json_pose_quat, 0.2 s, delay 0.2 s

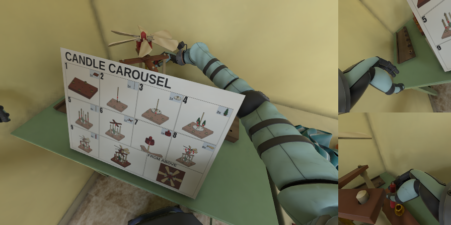R 781 -105 114, -7 86 -51, 100 8 0, 7, tips 13 27 105, 20 46 105, 5 49 105. L 490 333 130, 0 0 -100, -100 7 0, 27, tips 12 -19 104, 20 -59 105, 5 -59 105. Base. Head -14 32. Camera 252 -21 392, 61 -21 -77, -23 -97 8
{"right": {"position": [0.781, -0.105, 0.114], "rotation": [0.363, -0.592, -0.638, -0.335], "gripper": 0.007, "thumb": [0.013, 0.027, 0.105], "index": [0.020, 0.046, 0.105], "middle": [0.005, 0.049, 0.105]}, "left": {"position": [0.490, 0.333, 0.130], "rotation": [0.001, 0.683, -0.731, -0.003], "gripper": 0.027, "thumb": [0.012, -0.019, 0.104], "index": [0.020, -0.059, 0.105], "middle": [0.005, -0.059, 0.105]}, "base": [0.000, 0.000, 0.000], "head": [-0.249, 0.551]}

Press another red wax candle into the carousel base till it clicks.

{"right": {"position": [0.782, -0.105, 0.114], "rotation": [0.349, -0.581, -0.655, -0.334], "gripper": 0.000, "thumb": [0.013, 0.030, 0.104], "middle": [0.005, 0.047, 0.105]}, "left": {"gripper": 0.028, "thumb": [0.012, -0.018, 0.104]}, "head": [-0.248, 0.551]}
